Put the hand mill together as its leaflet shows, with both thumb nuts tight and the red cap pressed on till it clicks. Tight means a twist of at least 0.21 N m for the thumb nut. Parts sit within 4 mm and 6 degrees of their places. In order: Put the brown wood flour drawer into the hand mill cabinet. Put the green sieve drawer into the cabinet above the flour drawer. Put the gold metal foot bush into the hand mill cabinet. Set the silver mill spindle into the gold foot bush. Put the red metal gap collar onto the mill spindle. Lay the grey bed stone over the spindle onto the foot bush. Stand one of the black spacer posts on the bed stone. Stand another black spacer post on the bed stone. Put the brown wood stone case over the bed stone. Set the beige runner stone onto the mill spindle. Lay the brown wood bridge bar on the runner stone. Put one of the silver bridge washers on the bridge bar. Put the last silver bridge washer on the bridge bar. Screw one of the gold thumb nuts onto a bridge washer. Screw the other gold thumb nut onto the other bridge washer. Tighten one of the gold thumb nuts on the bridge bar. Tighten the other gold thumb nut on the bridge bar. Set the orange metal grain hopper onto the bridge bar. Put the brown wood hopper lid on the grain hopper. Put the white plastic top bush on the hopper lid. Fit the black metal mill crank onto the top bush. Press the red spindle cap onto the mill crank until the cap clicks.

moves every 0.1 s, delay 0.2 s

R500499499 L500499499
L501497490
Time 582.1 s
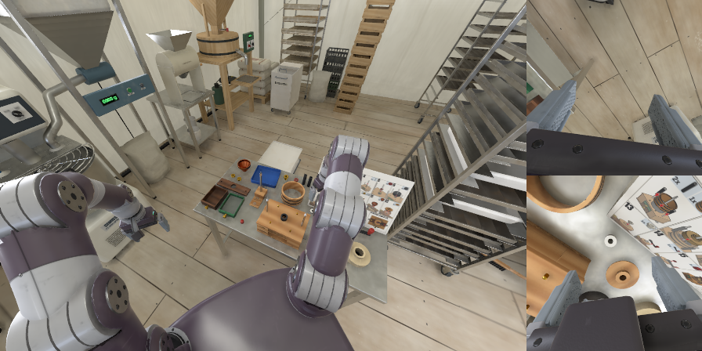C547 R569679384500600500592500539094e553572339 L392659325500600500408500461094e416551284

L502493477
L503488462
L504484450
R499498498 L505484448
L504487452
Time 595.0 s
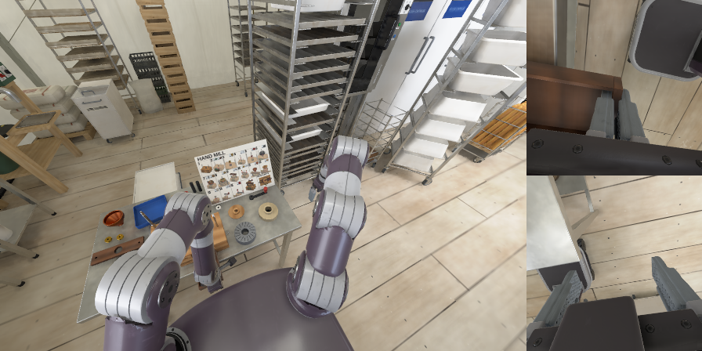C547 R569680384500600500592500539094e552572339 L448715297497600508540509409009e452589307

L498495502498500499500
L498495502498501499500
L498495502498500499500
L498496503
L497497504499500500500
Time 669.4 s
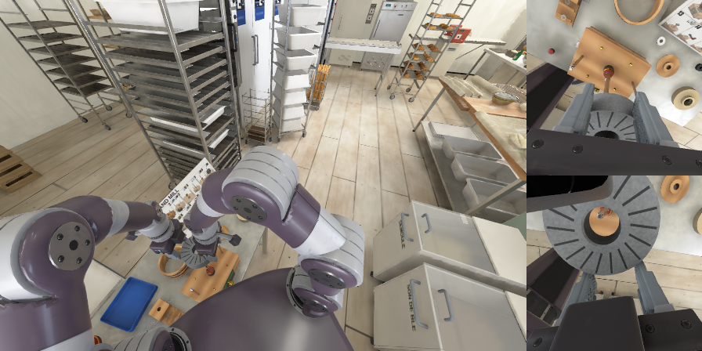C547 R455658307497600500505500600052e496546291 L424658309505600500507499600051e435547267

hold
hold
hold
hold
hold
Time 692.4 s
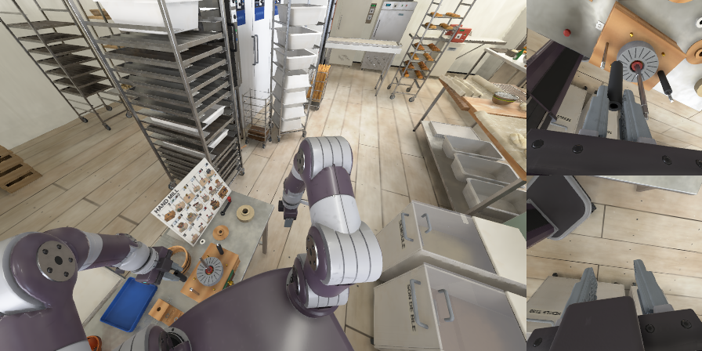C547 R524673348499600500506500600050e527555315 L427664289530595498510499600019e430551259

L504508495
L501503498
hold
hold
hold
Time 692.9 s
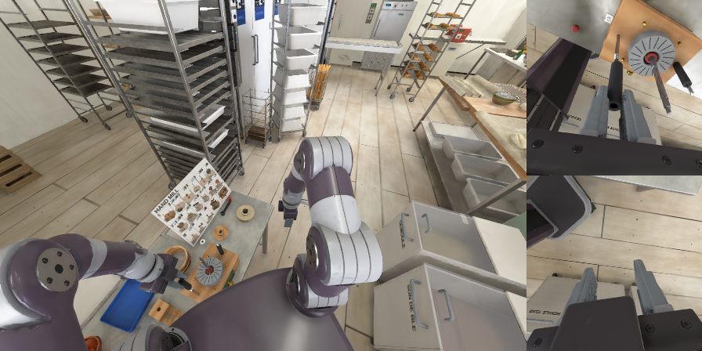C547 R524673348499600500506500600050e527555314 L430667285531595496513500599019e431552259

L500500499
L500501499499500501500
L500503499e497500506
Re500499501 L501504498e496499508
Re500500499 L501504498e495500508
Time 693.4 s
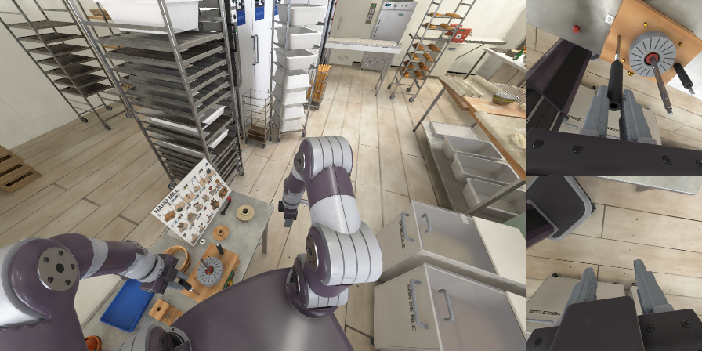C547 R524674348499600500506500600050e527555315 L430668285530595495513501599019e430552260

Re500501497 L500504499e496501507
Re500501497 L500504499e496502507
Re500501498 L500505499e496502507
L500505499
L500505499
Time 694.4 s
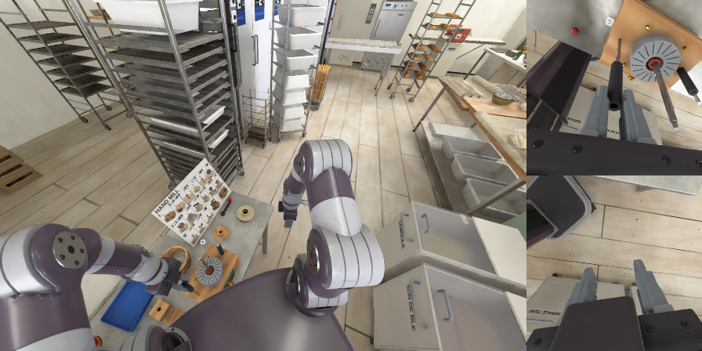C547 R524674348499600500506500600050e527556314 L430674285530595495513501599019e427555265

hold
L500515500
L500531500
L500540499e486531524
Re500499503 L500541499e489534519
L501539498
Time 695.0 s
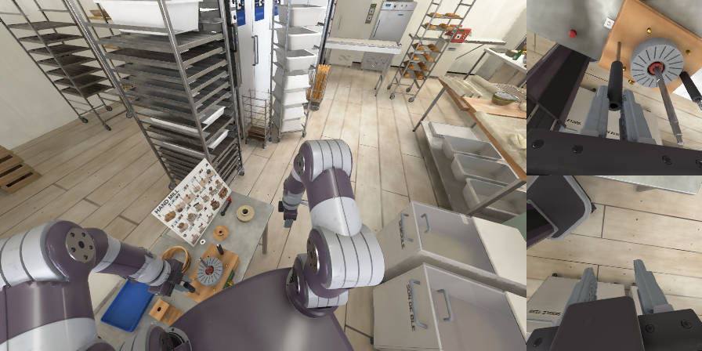C547 R524674348499600500506500600050e527556314 L430683285530595495513501599019e422564273

Re500499503 L501534498e499533503
Re500499503 L501523498e501523500
Re500499503 L502512498e501513500
Re500499503 L501505498e500505501
Re500500503 Le500503500
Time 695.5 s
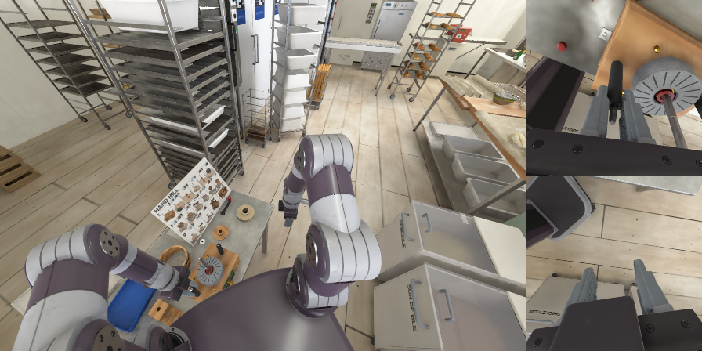C547 R524672348499600500506500600050e527553315 L431698285530595495513501599019e421576275

hold
hold
L502500498500500500517
hold
hold
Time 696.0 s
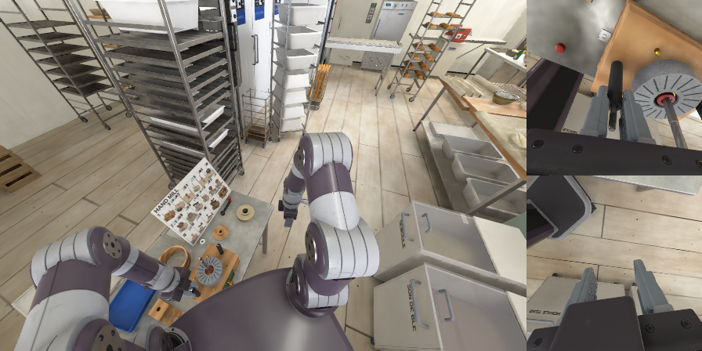C547 R524673348499600500506500600050e527554316 L430699285530595495513501599019e421577275

hold
L498497500
L491489502e498492495
L484481503e497486492
Re500499502 L482484504498498503500e497486498
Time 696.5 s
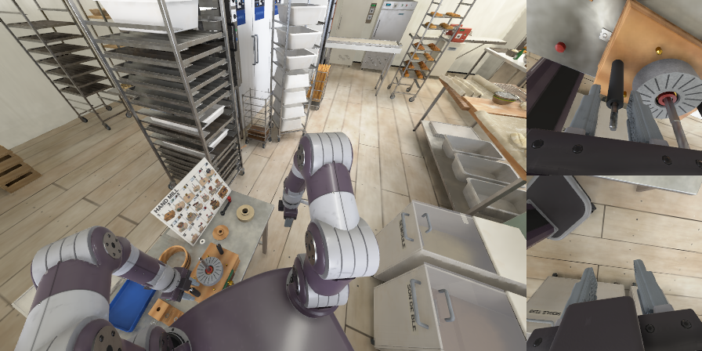C547 R524673348499600500506500600050e527553316 L430699285530595495513501599036e420575274

Re500503494 L482493506495494507500e497492510
L479504511492489513500e499500522
L477513516490486518500
L477516519490484521500
L479517519492484522500
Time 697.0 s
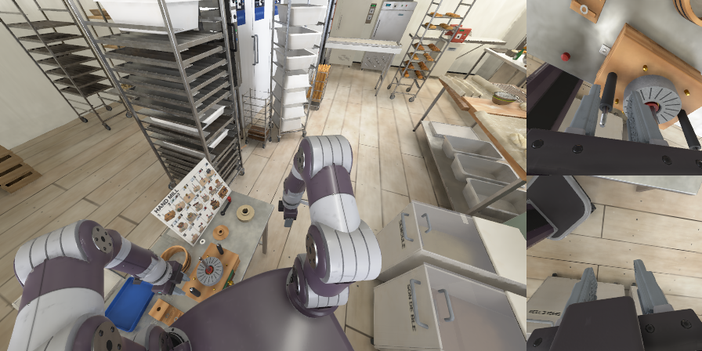C547 R524674348499600500506500600050e527555316 L419696289518598490501510599036e419574282

L478516518493483523489
L474516518494480528500
L470517520495478533500
L469520522497479533500
L473522522499483529500
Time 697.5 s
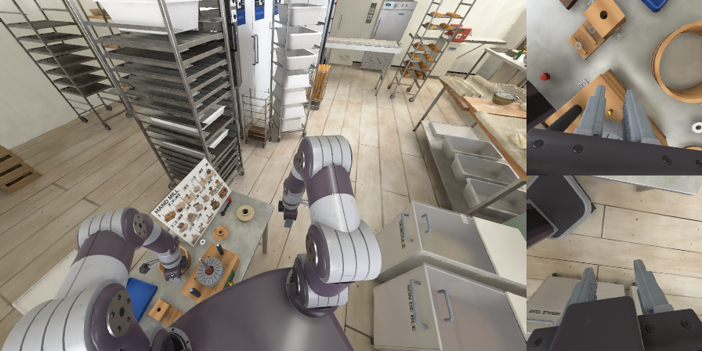C547 R524674348499600500506500600050e527555315 L408705298486596476467518593025e424584290

L481522515500490520500
L489519508501495511500
L496510501501498505500
L499502499
hold
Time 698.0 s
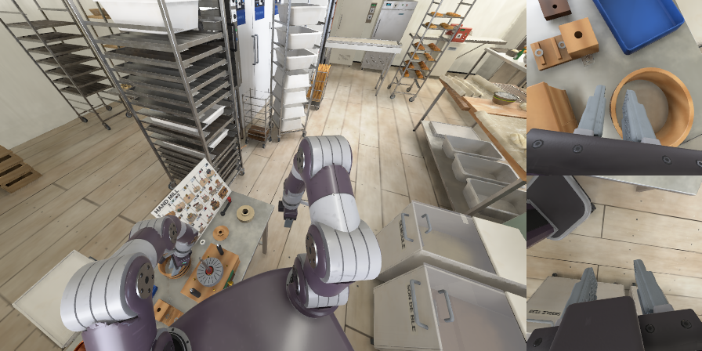C547 R524674347499600500506500600050e527555314 L396717307455582465439501579025e429607298

hold
L500513501
L500525502
L501528500
L501523500
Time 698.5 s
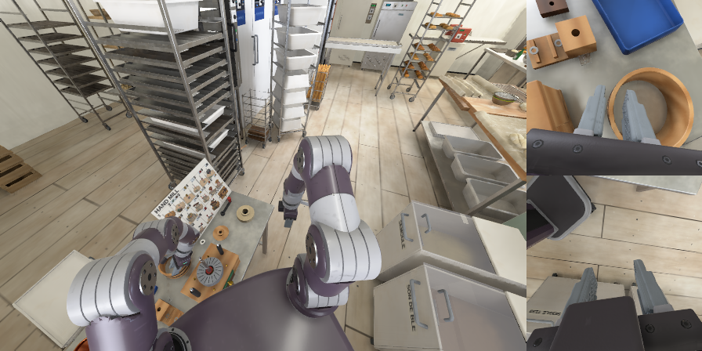C547 R524674348499600500506500600050e527555315 L396720308454582465439500579025e429613299

L500514499
hold
hold
L501499499500501500475
hold
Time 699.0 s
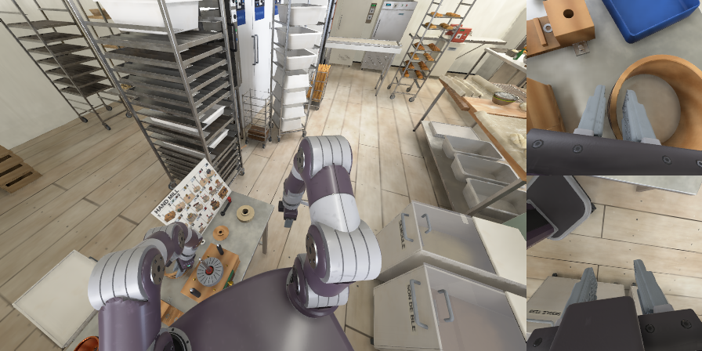C547 R524674347499600500506500600050e527555315 L396729308454582465439500579025e429619300

L500499499500500500500
hold
hold
hold
hold
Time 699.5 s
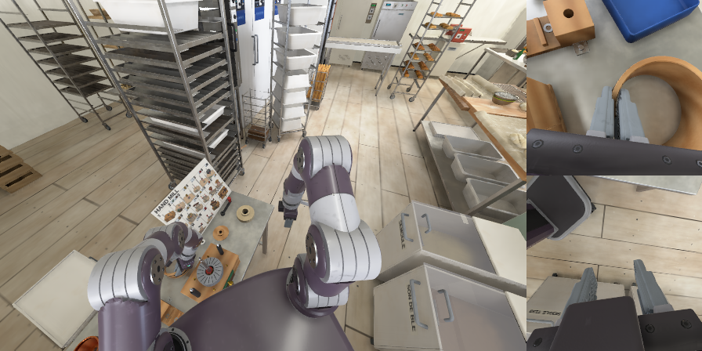C547 R524674348499600500506500600050e527555315 L396728308455582465439500580009e429619300

hold
L499500498
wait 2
L499500499
hold
L499498499
L499485498
L500468499500501500500
L500452501500502500500
L501441501500502500500
L501435499500503500500
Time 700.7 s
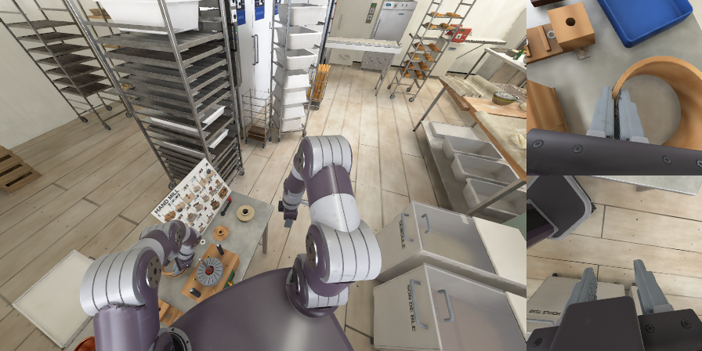C547 R524674347499600500506500600050e527555315 L396722308454582466440500580009e430612299

L502434498499503501500
L503435498499504501500
L505436498499504500500
L508436498499504500500
L513437496499504500500
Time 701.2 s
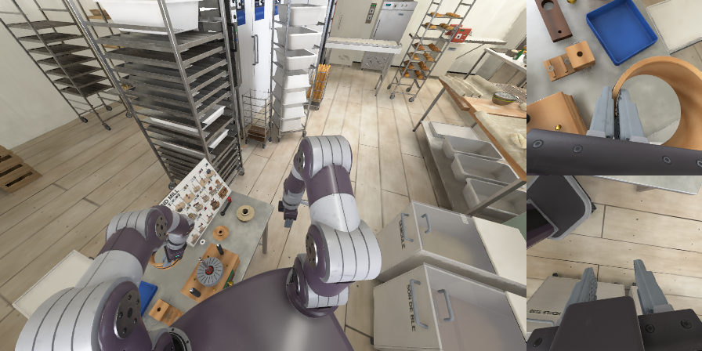C547 R524674348499600500506500600050e527555315 L397687308452582470447499585009e433578288

L519442492499504501500
L524448490499504501500
L529458487499503500500
L533468485499503500500
L541478483499503500500
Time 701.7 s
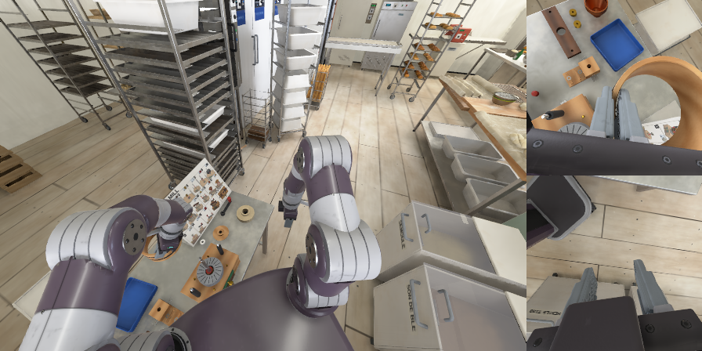C547 R524674348499600500506500600050e527555316 L407657305449582474454499589009e441555276

L548487480499503500500
L553495477499503499500
L554499476500503499500
L547501479500502499500
L535504484
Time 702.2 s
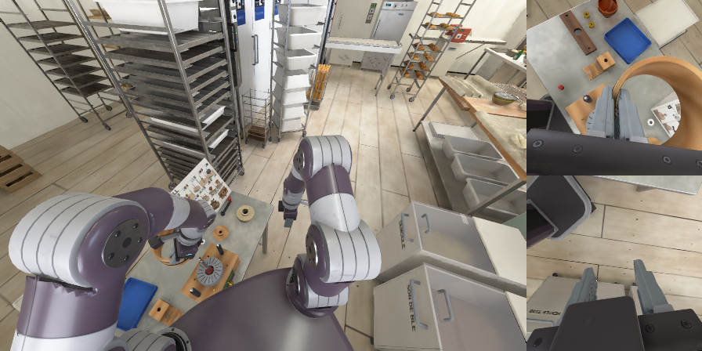C547 R524674348499600500506500600050e527555315 L431649296447581477460499592009e453545270

L520514491
L508525496500500499500
L502532499
L500534499
L500535498
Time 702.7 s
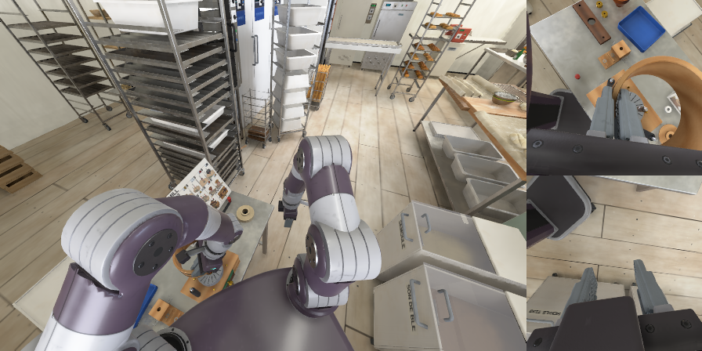C547 R524674348499600500506500600050e527555315 L443655290447582478462500592009e460547274

L500536498
L500535498
L500534499
L500535500
L500534500
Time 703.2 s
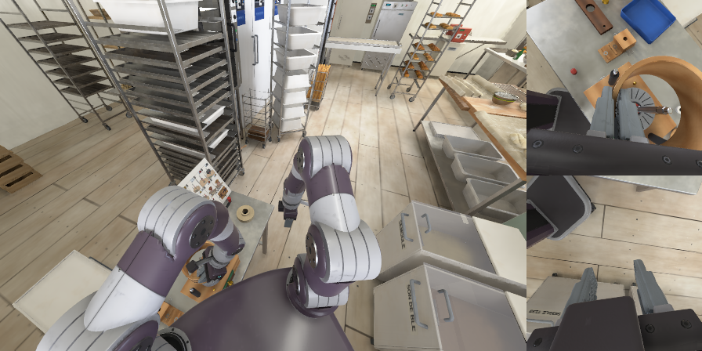C547 R524674348499600500506500600050e527555315 L443676290447581477462500592009e467564288

L500531499
L500525499
L499514499
hold
hold
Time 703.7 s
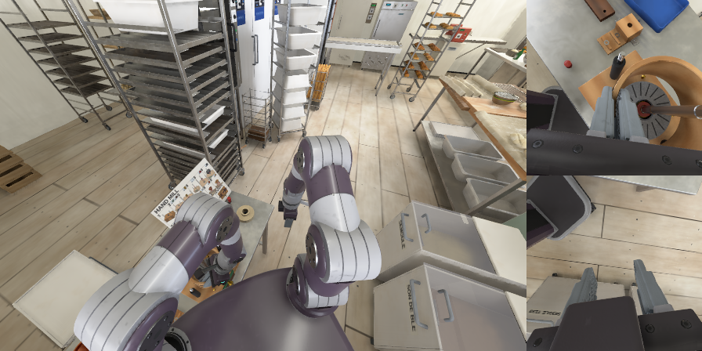C547 R524674348499600500506500600050e527555315 L443692290447582478462500592009e470577294

hold
hold
L499502499500500499500
L498504500500500498500
L498506500
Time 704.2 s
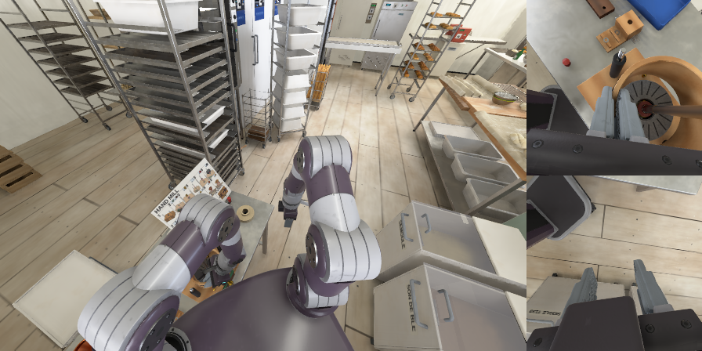C547 R524674348499600500506500600050e527555315 L443693290447582478462501592009e470577294

L499508500
L500513499
L501517499
L501512499
hold
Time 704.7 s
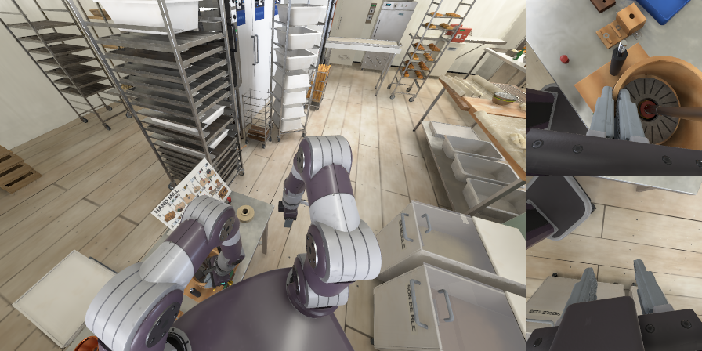C547 R524674348499600500506500600050e527555315 L443700291448583477462501592009e470583297

hold
hold
L499500499
L500502499
L500504499
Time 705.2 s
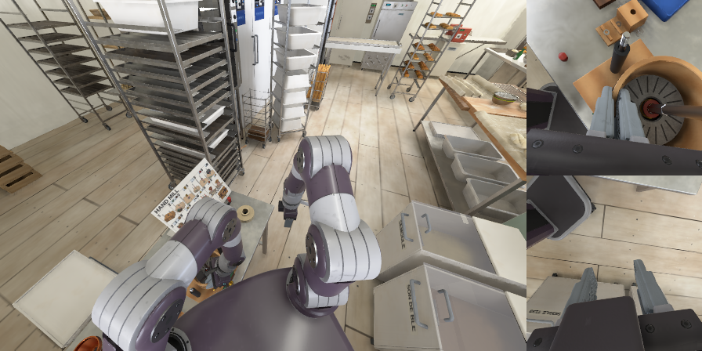C547 R524674348499600500506500600050e527555315 L443701291449583478462501592009e470584297

L500505499
L499505499
L499504499
L499504499
L500504498
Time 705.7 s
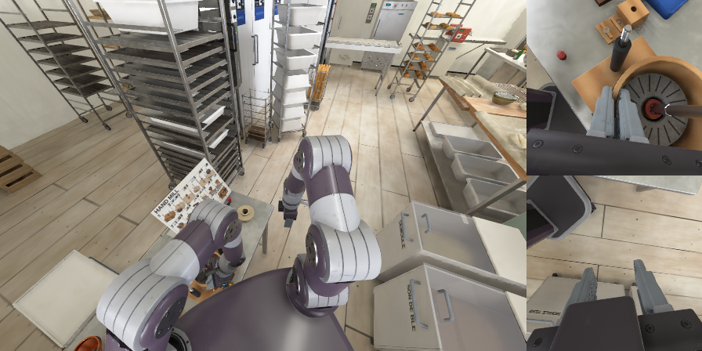C547 R524674348499600500506500600050e527555315 L443703291449583478462501592009e470586298

L500504498
L500504499
L500499499
hold
hold
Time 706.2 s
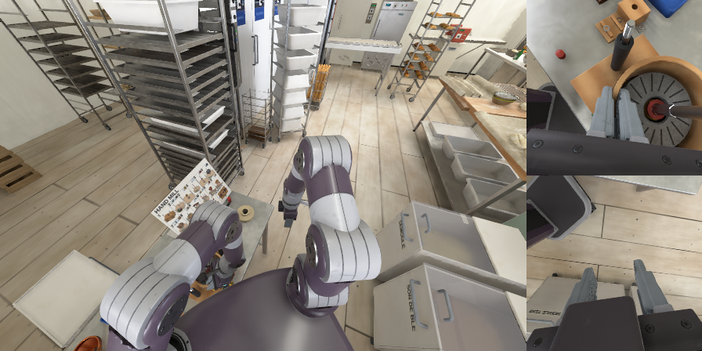C547 R524674348499600500506500600050e527555316 L443705291448583478462501592009e471588298

hold
hold
hold
R489507507500512502518 L499499499500500500516
R478515517500525504500 L499497499
R471520523499535506500 L499482499501500499500
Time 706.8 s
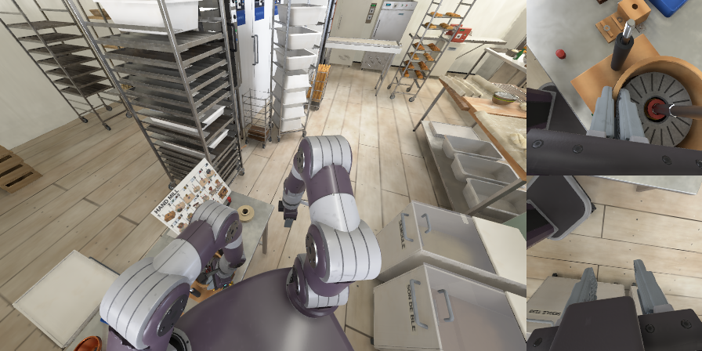C547 R523675349498600500512500599050e526556317 L443705291449583478462501592024e470588298

R469521524499541507500 L500466500502499498500
R470520523498544508500 L500454499504497495500
R473519521497545509500 L498450498506495492500
R474519520496545509500 L490456498507493491500
R475518520494544509500 L479466499507493490500
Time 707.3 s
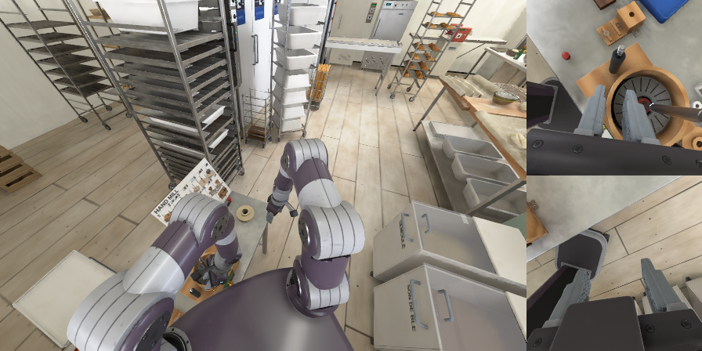C547 R509685360488599500569508572068e521565326 L443690291454587481460499591025e467575293

R475517520493544510500 L463477501509491488500
R476516519492544510500 L450486501510489485500
R476515519491543510500 L442491499510488483500
R477515519490541509500 L441494499510488484500
R481513515491535508500 L451495500508491488500
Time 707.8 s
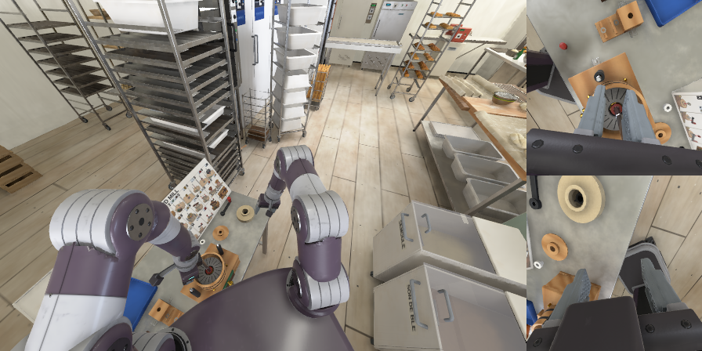C547 R497696370474596502596526497068e518577336 L426676292479597490445497583025e443554281

R486510511492527507500 L463496502505494493500
R489508510493523506500 L470497502503495495500e467498500
R488509511492525506500 L471497501502496496500
R483512513489532508500 L471496502502498498500
R478517517486538510500 L474497501
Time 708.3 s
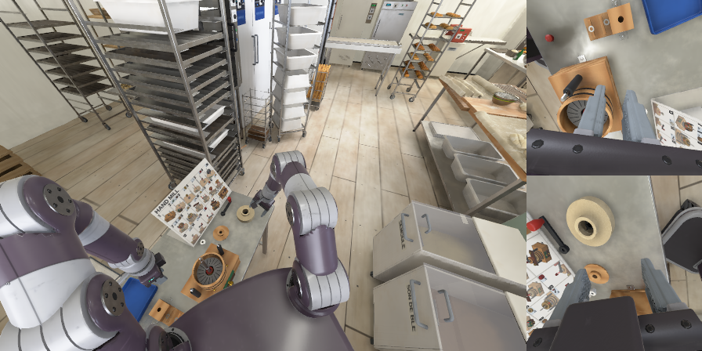C547 R488703378463593504572531438068e516589343 L403675292500600499432500574025e413550279

R475520521483540510500 L486499499500500500500
R474521523482539511500
R474523523483537510500
R476525521484532509500 L501499499
R482525515489522507500
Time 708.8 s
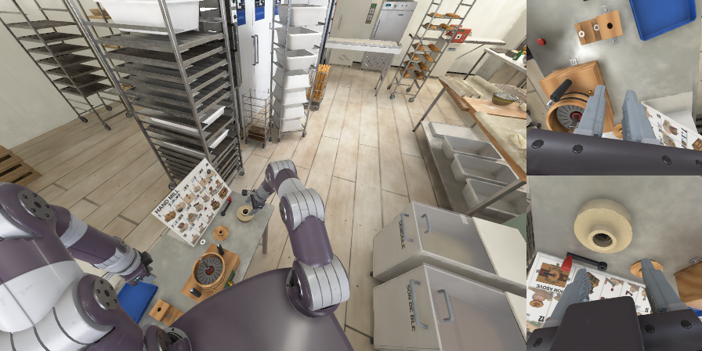C547 R475714389452587506509512401068e512606349 L396675292501600500432500573025e409550277

R489520509495513504500
R495511504498506502500
R499502501500502501500
hold
hold
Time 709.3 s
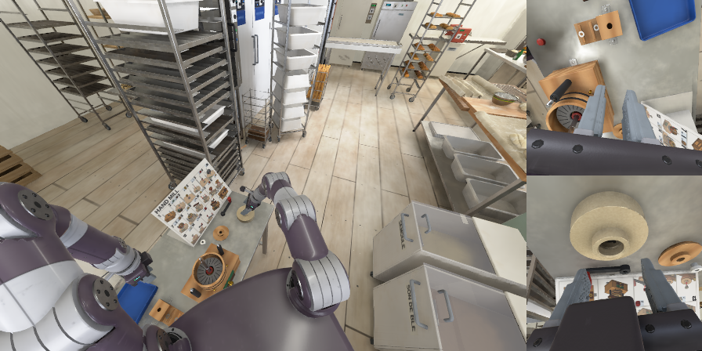C547 R469723394447585506487499401068e511618351 L396675292500600500432500573025e409550277

hold
hold
R501499500 L501499500
hold
hold
hold
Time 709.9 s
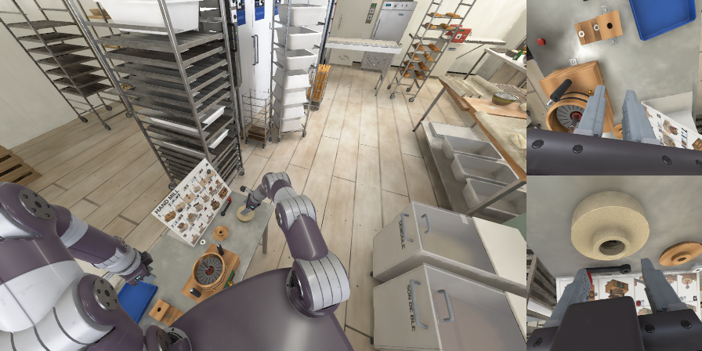C547 R469723394447585507486500401068e511618351 L396675293500600500432500573025e409550278

R500510498 L501500499
R500520498
R500523498
R501519499
R501511498
hold
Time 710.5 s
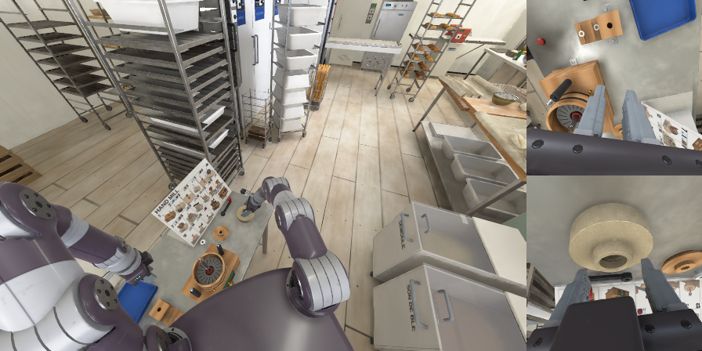C547 R469731394447585507487499401068e511628350 L397675293500600500432500573025e409550278

hold
R500499499501500500460
R500499499500500500460
R501499500500500500460
R501499499500500500490
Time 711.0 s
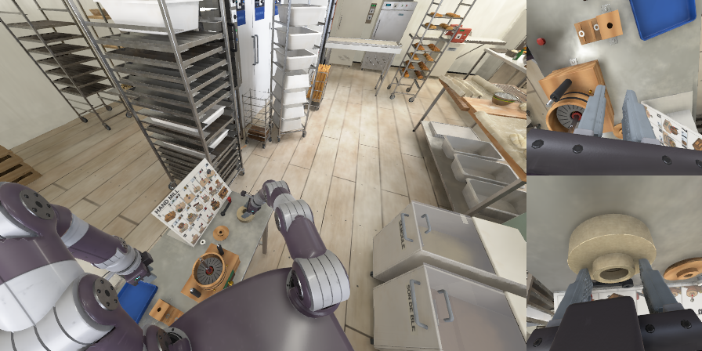C547 R469733394447585507486500401050e511629349 L397675293500600500432500573025e409550278

R501499499500500500490
R501499499500500500490
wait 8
R500482499
R499465497500499500500
R497447493501497500500
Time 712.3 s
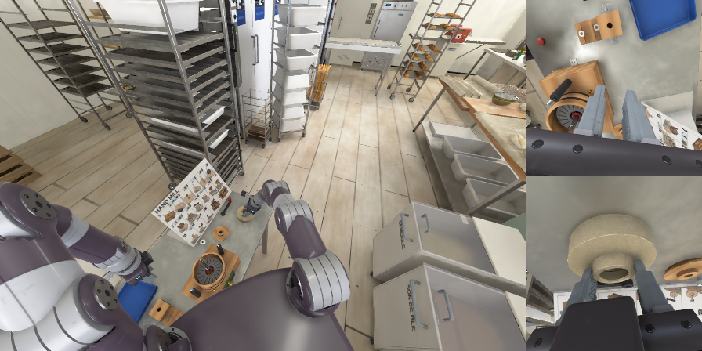C547 R469733394447585507487500401050e511626350 L397675293501600500432500573025e409550278

R495439482500495500500
R490436472500494501500
R487442462499493501500
R484449457499493500500
R483453454500492500500
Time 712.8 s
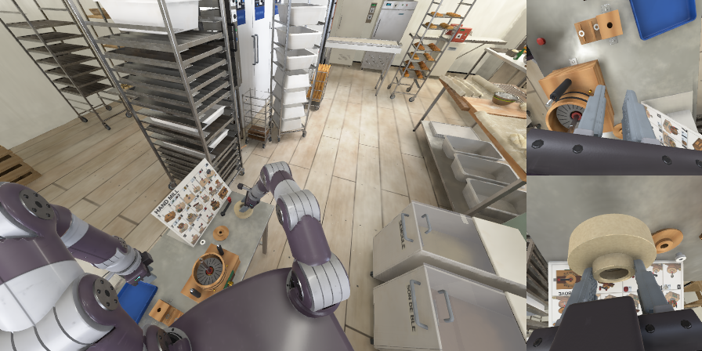C547 R467708387447585505492501400050e509601348 L397675292501600500432500573025e409550277

R483457451500491501500
R483459450499491501500
R483460449499491501500
R481460448499492501500
R481459448499491501500
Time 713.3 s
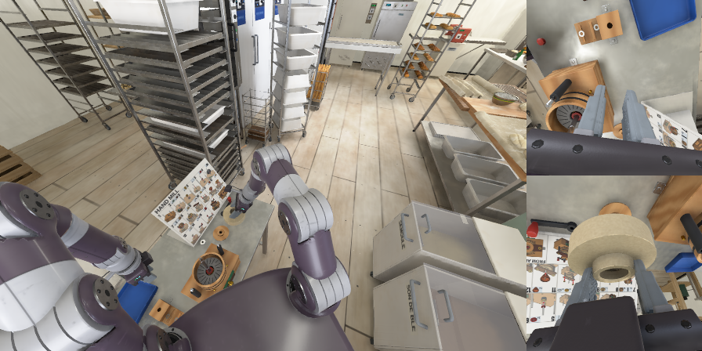C547 R459685363447585498505501400050e504575334 L397675293501600500432501573025e409550278

R481459449500491500500
R481459450500492501500
R481459449500492501500
R482461448499492501500
R483464449499493501500
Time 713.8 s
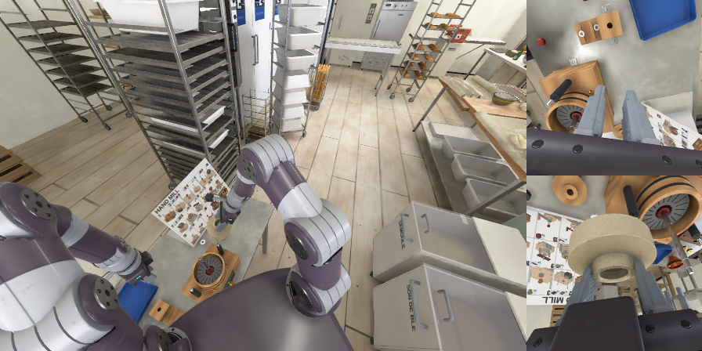C547 R448663335449585490521501402050e501553311 L397675293501600500432501573025e409550278

R484470452499494501500
R484478456500495501500
R488493466500496501500
R493506478499497501500
R498516489499498501500
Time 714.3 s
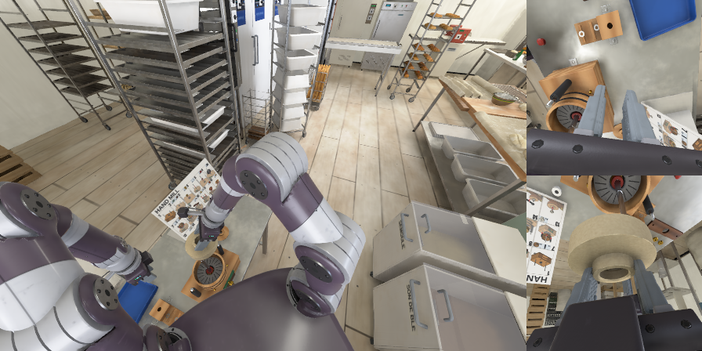C547 R439650310450585485531501405050e501544296 L397675293501600500432500573025e409551278

R501519496
R502512498500499500500
hold
R502497499
R502497499500500501500
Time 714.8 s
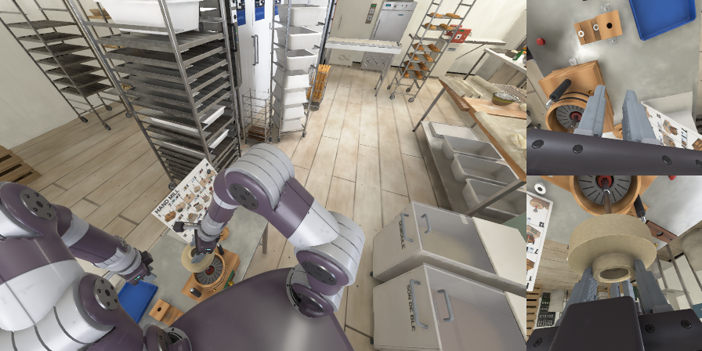C547 R437658306450585482533500406050e497549297 L397675293501600500432500573025e409551278

hold
hold
hold
R502499499501498502500
R502501499501496503500
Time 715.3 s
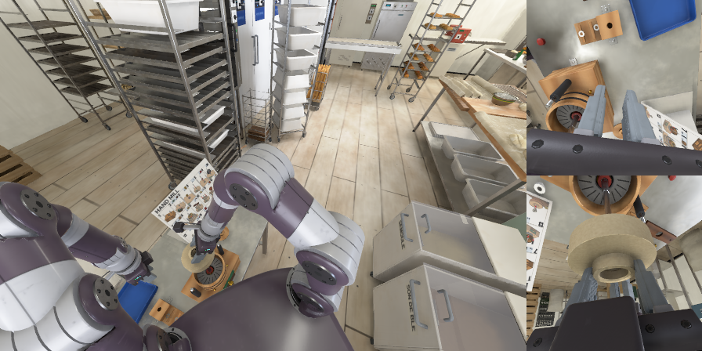C547 R437658306450585482533500406050e497549297 L397675293501600500432500573025e409551278

R503502499501497502500
R503503499
R502503499
R502503499
R502503499
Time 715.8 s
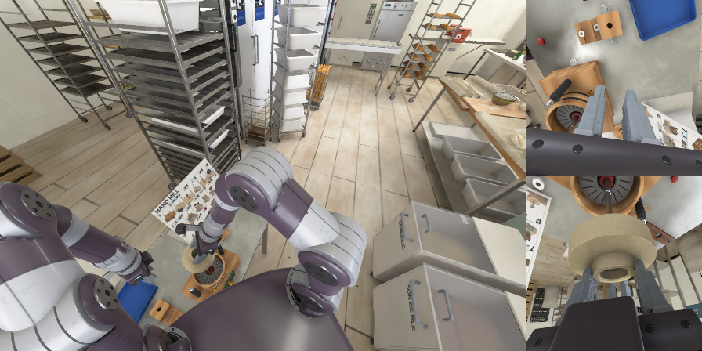C547 R437660306449584482537502407050e497552298 L397675293501600500432500573025e409551278

R502503499
R503503499
R503503499
R502502500
R502502500
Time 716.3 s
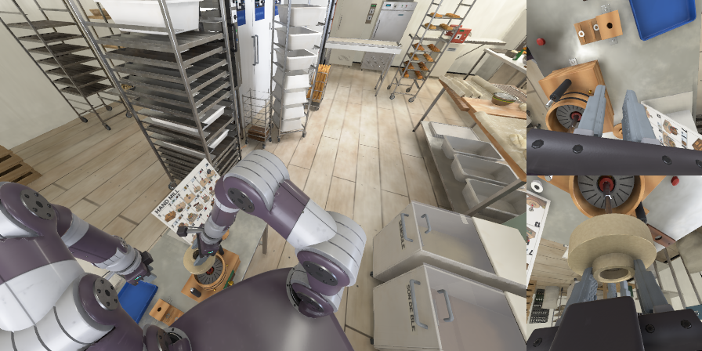C547 R438663306449584482537502407050e496554299 L397675293501600500432500573025e409551278

R502501499
hold
hold
hold
R502504500
R502511500
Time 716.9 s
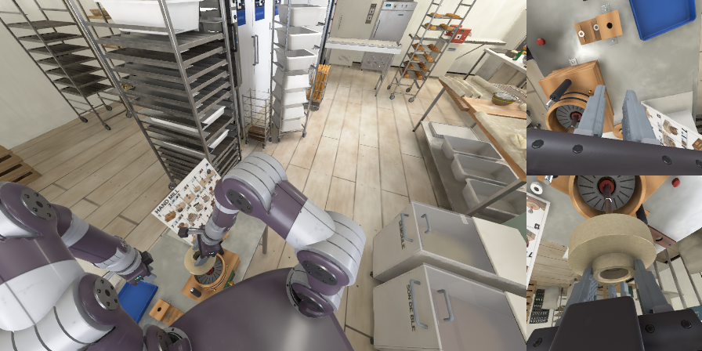C547 R438665306449584482537502407050e495555299 L397675293501600500432500573025e409551278

R502517500
R502521500
R503530499
R503537499e485532511
R504535498
